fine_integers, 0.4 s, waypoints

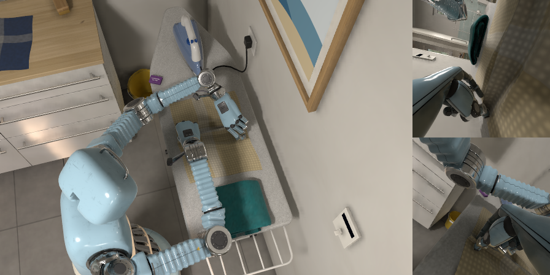R 381 306 896, 0 0 -100, 1 100 0, 0, tips 16 76 127, 18 91 126, 7 72 70, -9 65 58, -22 62 51. L 609 289 893, 58 -2 -82, 1 100 -2, 13, tips 16 -64 125, 16 -118 126, 7 -69 81, -9 -63 69, -21 -61 61. Camera 289 -427 2337, 11 44 -89, 97 -26 -1
38141,30631,89574,130,31413,-66,0,1604,7595,12697,1850,9075,12646,686,7208,6981,-948,6456,5788,-2189,6234,5104,60941,28896,89328,37,25243,-231,1265,1601,-6448,12464,1576,-11850,12638,708,-6877,8137,-928,-6291,6894,-2077,-6057,6141

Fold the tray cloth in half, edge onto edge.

38159,30694,89145,128,31437,-46,15,1759,9340,12017,2220,7361,11968,690,7052,6828,-959,6406,5835,-2120,6236,5169,60964,28776,88776,29,25364,-361,819,1829,-6742,12347,1681,-11415,12806,655,-6934,8106,-927,-6283,7138,-1975,-6048,6280
